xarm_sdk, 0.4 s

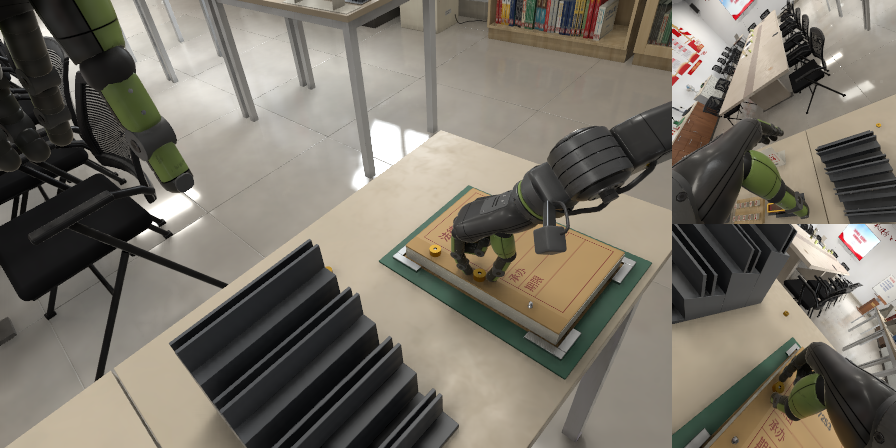R 407 -310 48, 0 -1 -100, 100 9 0, 10, tips 17 29 124, 15 63 126, 6 45 70, -10 41 62, -21 40 56. L 515 30 450, 0 0 -100, -100 0 0, 96, tips 15 12 123, 21 -106 124, 4 -106 125, -13 -107 122, -28 -104 102. Camera 270 132 567, 49 -57 -66, -83 -53 -16
right.set_servo_cartesian([406.7, -310.4, 48.0, 180.0, 0.4, 94.9])
right.set_gripper_position(84)
right.move_thumb(16.6, 29.3, 124.4)
right.move_index(15.4, 62.7, 125.9)
right.move_middle(6.5, 45.0, 69.6)
right.move_ring(-10.0, 41.2, 62.4)
right.move_little(-21.4, 39.7, 55.9)
left.set_servo_cartesian([514.7, 29.8, 450.0, 179.9, 0.1, -90.0])
left.set_gripper_position(850)
left.move_thumb(15.0, 12.0, 123.1)
left.move_index(21.1, -105.6, 124.2)
left.move_middle(4.0, -106.2, 125.3)
left.move_ring(-12.6, -106.9, 121.5)
left.move_little(-28.2, -104.4, 102.2)

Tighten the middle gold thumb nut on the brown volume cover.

right.set_servo_cartesian([407.3, -310.5, 47.7, 180.0, 0.4, 94.8])
right.set_gripper_position(15)
right.move_thumb(1.7, 35.6, 123.7)
right.move_index(27.9, 56.7, 125.2)
right.move_middle(6.4, 44.9, 68.8)
right.move_ring(-10.0, 41.3, 62.1)
right.move_little(-21.0, 40.2, 55.5)
left.set_servo_cartesian([514.7, 29.7, 449.9, 179.9, 0.1, -90.0])
